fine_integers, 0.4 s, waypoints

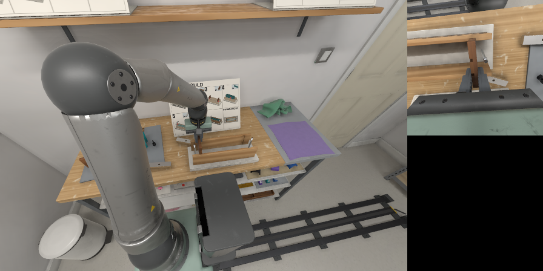R -136 -377 995, 0 0 -100, 100 -1 0, 11. Base. Head -100 48. Camera -81 72 1526, -12 -66 -74, -98 17 0
-13601,-37651,99528,22281,22109,6,1130,0,0,0,-17451,8380

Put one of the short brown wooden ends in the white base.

-13608,-37685,98407,22205,22044,-165,0,-19,8,0,-17441,8379
